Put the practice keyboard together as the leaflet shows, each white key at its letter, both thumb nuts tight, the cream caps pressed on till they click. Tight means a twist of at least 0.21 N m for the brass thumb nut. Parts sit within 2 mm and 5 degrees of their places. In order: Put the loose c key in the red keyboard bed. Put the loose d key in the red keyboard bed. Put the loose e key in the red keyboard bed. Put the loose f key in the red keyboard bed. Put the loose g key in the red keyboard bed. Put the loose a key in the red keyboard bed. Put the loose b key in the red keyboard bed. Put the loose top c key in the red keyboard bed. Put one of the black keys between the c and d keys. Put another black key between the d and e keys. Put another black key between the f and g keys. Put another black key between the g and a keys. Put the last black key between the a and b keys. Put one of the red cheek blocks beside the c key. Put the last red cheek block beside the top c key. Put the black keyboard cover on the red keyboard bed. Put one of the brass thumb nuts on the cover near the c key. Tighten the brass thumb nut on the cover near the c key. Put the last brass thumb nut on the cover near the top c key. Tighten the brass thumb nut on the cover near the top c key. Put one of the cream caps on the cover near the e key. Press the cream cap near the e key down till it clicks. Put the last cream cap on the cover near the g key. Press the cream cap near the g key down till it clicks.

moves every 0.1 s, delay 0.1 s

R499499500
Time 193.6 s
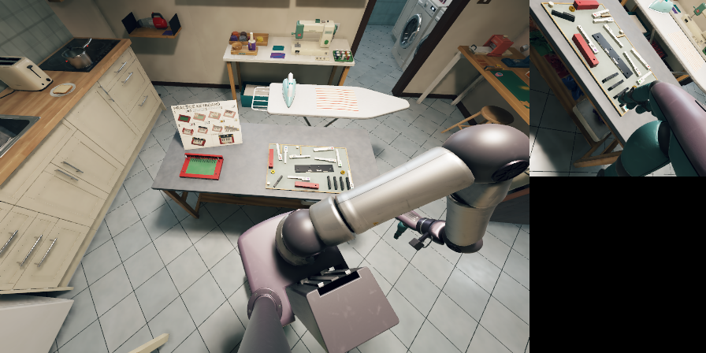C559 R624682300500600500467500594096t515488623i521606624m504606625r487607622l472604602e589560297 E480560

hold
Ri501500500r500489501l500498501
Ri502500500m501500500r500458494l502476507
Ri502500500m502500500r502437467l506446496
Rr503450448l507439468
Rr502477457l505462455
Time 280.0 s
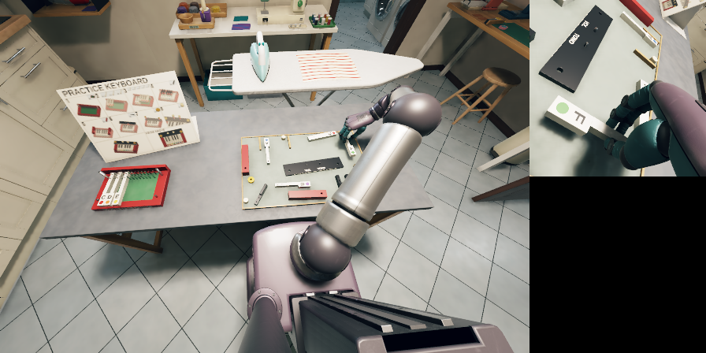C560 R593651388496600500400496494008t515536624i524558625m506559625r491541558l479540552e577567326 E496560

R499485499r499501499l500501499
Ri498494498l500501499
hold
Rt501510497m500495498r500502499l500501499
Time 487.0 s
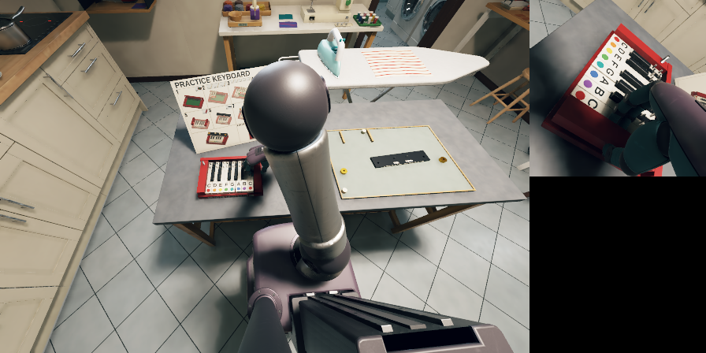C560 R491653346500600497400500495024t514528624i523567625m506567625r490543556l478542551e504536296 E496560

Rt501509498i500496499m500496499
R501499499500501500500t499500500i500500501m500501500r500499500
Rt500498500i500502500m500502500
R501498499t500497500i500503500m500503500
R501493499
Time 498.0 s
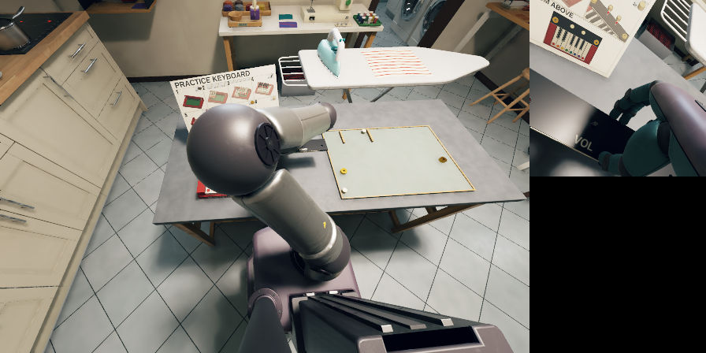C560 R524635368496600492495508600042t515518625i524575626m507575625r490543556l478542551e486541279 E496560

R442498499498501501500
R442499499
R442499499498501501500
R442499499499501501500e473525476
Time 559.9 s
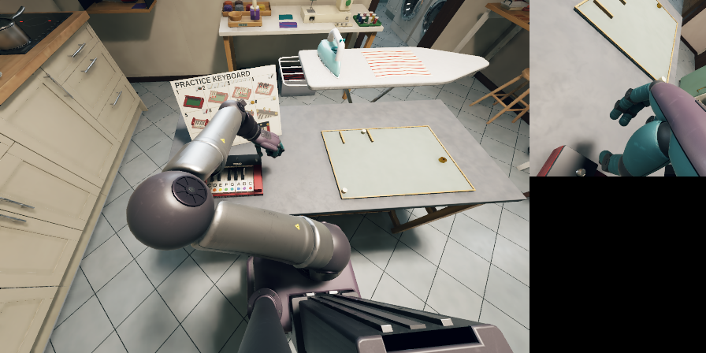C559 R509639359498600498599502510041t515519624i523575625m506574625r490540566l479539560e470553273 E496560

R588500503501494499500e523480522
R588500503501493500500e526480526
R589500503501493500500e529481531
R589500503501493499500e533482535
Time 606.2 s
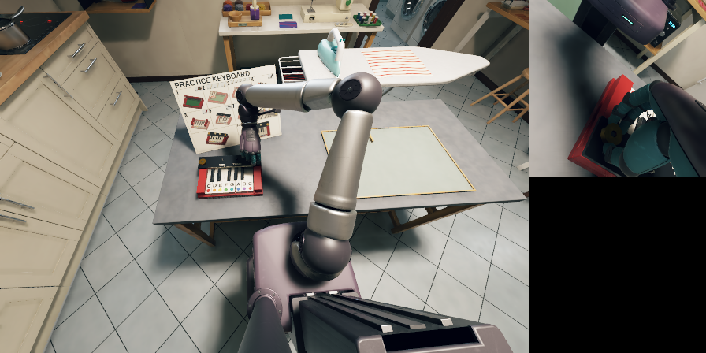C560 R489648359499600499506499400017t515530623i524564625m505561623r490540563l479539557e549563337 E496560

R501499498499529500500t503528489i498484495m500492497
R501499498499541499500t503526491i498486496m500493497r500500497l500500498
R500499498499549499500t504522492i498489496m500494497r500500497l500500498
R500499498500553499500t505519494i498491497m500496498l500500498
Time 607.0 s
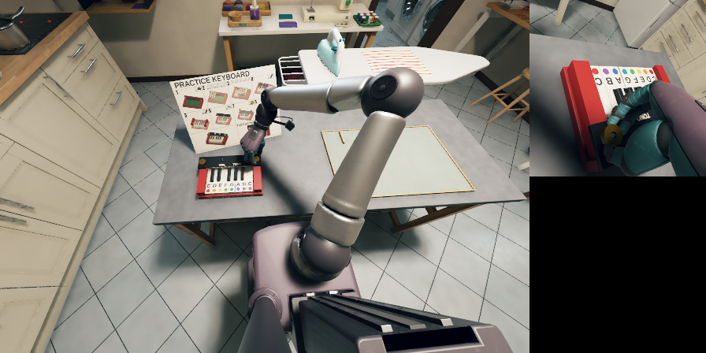C560 R489648359500600499423499436018t513529624i524563625m506561623r491541557l479540552e561551322 E496560

R499500498499556500500t505516496m500498500e501469458
R499500498500556500500t505518495i499493498r499502499
R499500498500555500500m500497499
R499500498500555500500t505518495m500498499
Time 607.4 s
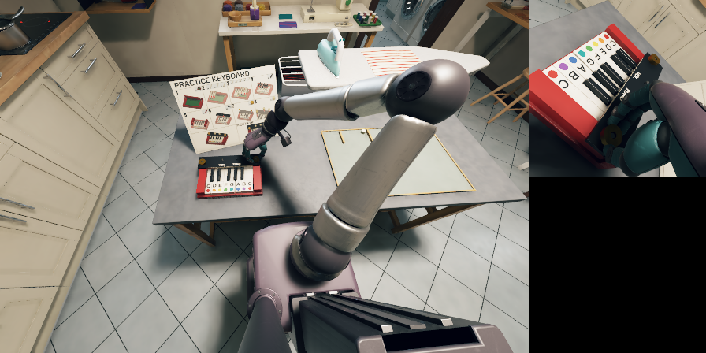C560 R489647359500600499401500486019t514528624i523563625m506561624r490542556l478541551e561544312 E496560

R499500498500555500500
R499500498500555499500t506517495i499494498
R499500498500549499500
R499500498500539500500t506518495
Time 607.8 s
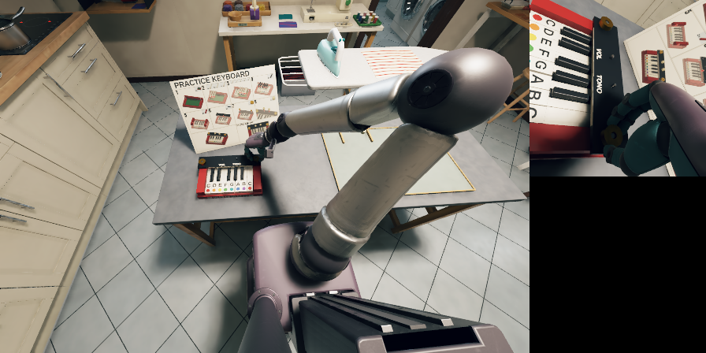C560 R489647360500600498415501553019t513528624i523563625m506561624r490543556l478541551e550533297 E496560

R499500498500530500500
R498501498500525500500t507519494
R498501498500523499500
R498500498501520500500
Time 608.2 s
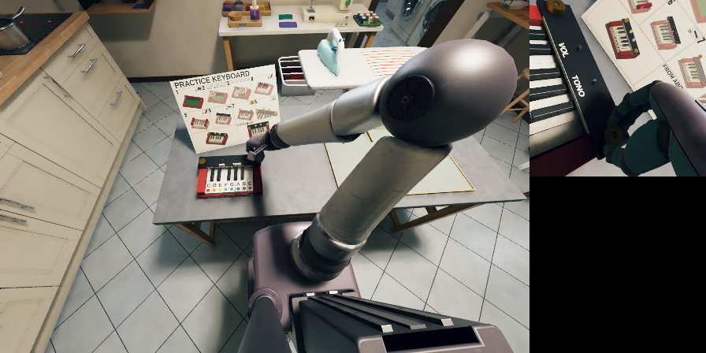C559 R490648360499600498439501579018t513529624i523563625m506561623r490543556l478541551e538529290 E496560

R498500498501517500500t507519494i499492498m500497499
R498500499500514500500t507520494m500496499
R498501499500513500500
R498501499500512500500t508519494
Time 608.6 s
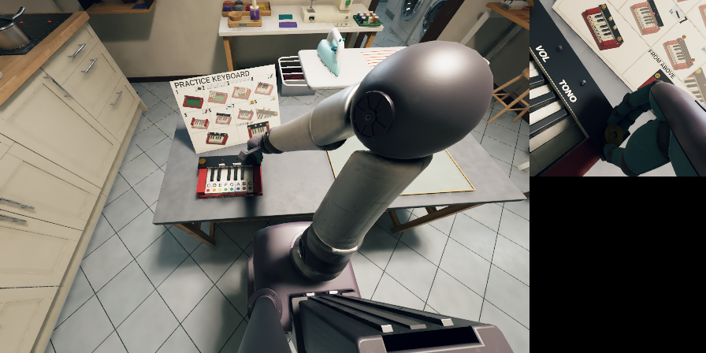C559 R490647360499600499454501589018t513529624i523563625m506561624r490543556l478541551e530528287 E496560

R498501499500513500500
R498501499500513500500t508518495i499493498m500497499
R498501499500513499500e468503485
R498501499500513499500
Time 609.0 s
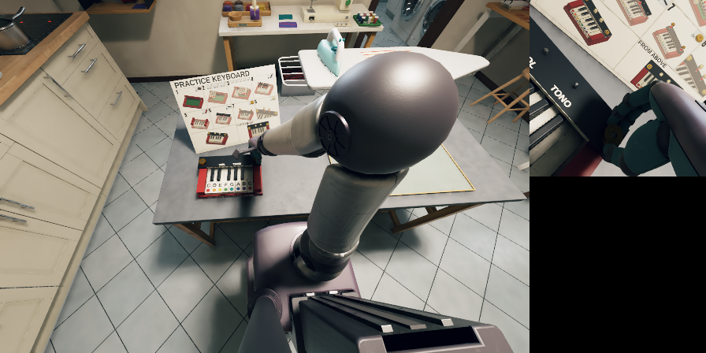C559 R490647360499600499469501595018t514529624i523563625m506561624r490543556l478541551e519528281 E496560

R498501499500515499500
R498501499500518500500
R497501499500519500500t507516495m500498499
R498501500500520499500e453514476
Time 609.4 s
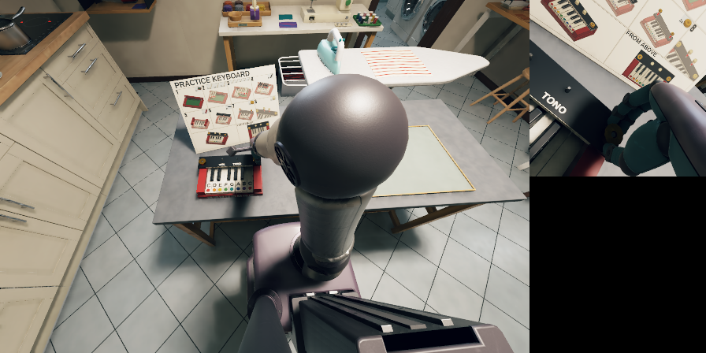C559 R490647360499600498483502599018t515529624i523564625m506561624r490543556l478541551e510529277 E496560

R498501500500521499500t507517495
R498501500500529499500t507518494i499492497m500497499
R498501500500540499500t506519494i499491497m500496499
R498500500501549499500
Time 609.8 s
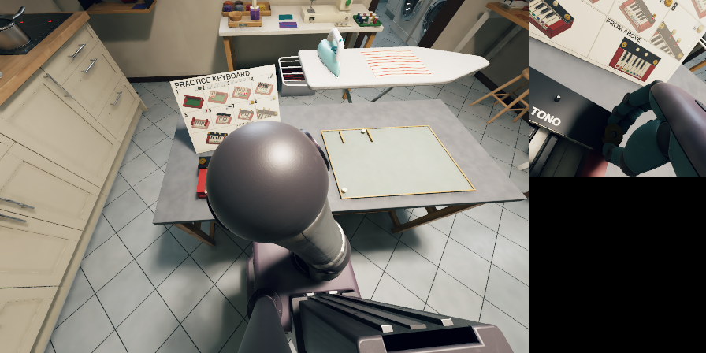C559 R490647359499600498513502599018t515529624i523564625m505561623r490543556l478541551e489538266 E496560

R498500500501554499500t506521493i499490498m500496499
R498500501501555499500
R498500501500555499500
R499501501500555499500t506519494
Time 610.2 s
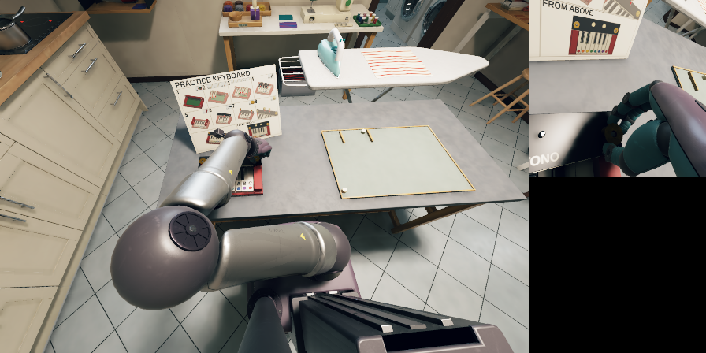C559 R490647359499600499561502580018t515530624i524564625m505561624r490543556l478541551e470554258 E496560

R499501501500555499500
R499501501499555499500t506517495i498491497m500497499
R499501501499556499500t506516495
R500501501499556500500t506515496i499492498
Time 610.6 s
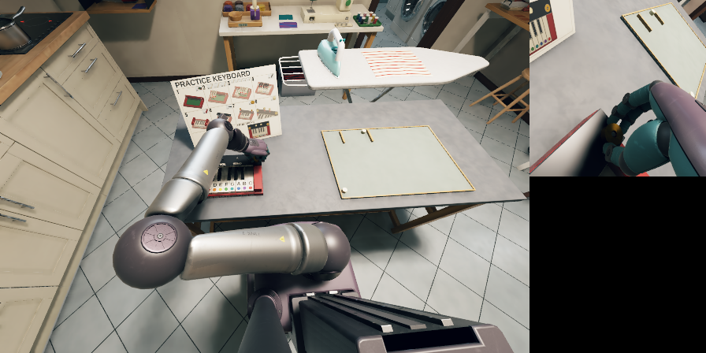C559 R490647359499600499598501522018t515530624i523564625m505562624r490543556l478541551e455574267 E496560

R500501501499556500500
R500501501499555500500t505515495i499491497
R501501501499555499500
R501500501499548499500
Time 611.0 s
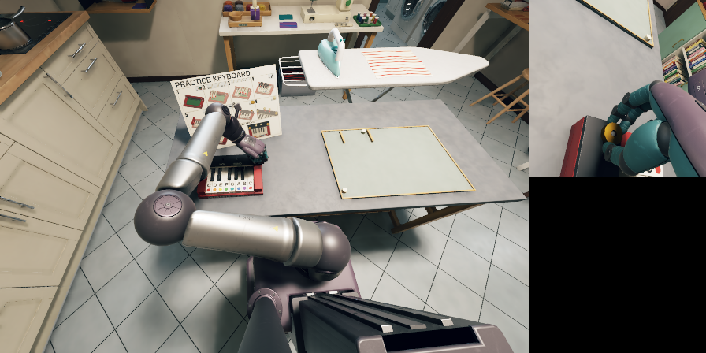C559 R490647359499600499595501467018t516530624i524565625m505562624r490543556l478541551e454579279 E496560

R501500501499539500500t505516495i499489497m500496498e509500538
R501500500499525500500t505518494m500495498e510492525
R502500500500514501500t505519494i498488497m500494498
hold
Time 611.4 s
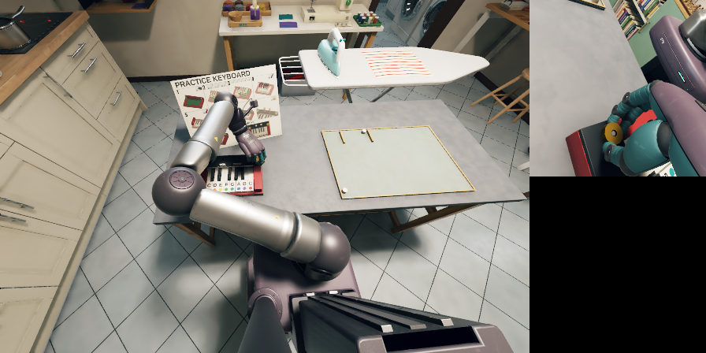C560 R490647359500600499568499427018t516530623i524565625m505562624r490543556l478541551e457580293 E496560

hold
Rt505518494m500495498
R502500500500500500500t504517495i499489497
Rt503510497i499493498m500497499
R502500500500499500500t500502500i500499500m500499500
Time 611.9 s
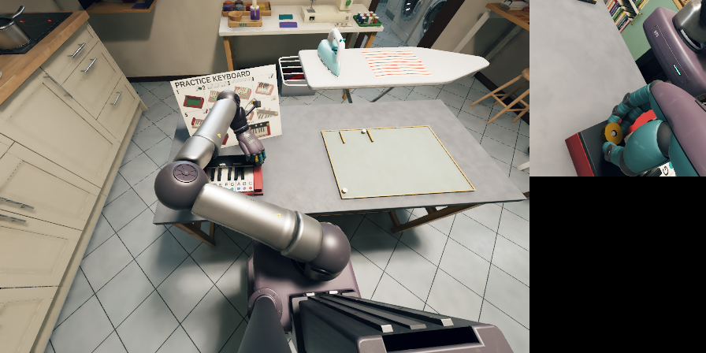C560 R490647359499600499566500425018t516530624i523565625m505562624r490543556l478541551e457579293 E496560

R502500500500490500500t500498500i500502500m500502500
R502501500500468500500t500497500i500504500m500504500
R501501499501447501500t501493500i500508500m500509500r500499501l500499501
R501500499501433501500t500490500i500510500m501511500r500497503l501498503e498481440
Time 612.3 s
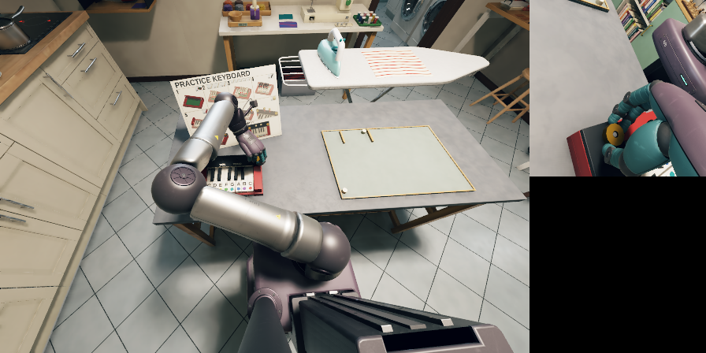C560 R490648359499600499584500445026t516527624i523569625m505567624r490542556l478541551e456577287 E496560

R501500499501428501500t500489501m501509501r500498506l500498505
R501499499501426500500t499491501i500502500m501504501r500499504
R500499499501426500500t499494500i500499500r500500503l500500502
R500499499501426500500m500499500r500500502l501500502
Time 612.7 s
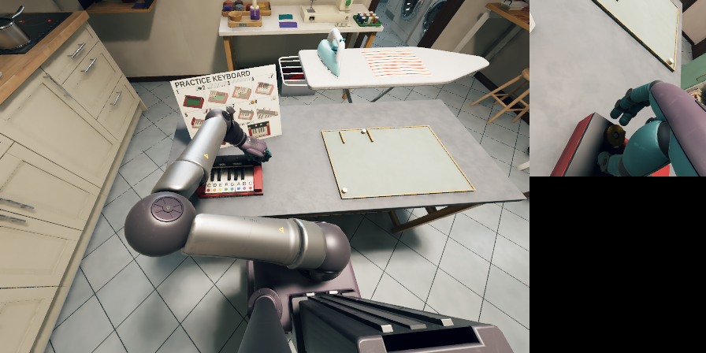C559 R490648359498600499599502513044t516516625i523576626m506575625r490540561l478539556e458570272 E496560

R500499499501426500500t499502500
R501500499502426500500t500504500r500500502
R499500499502430501500t500504500i501497500r500500502l500500502
R497500500502440501500r500500502
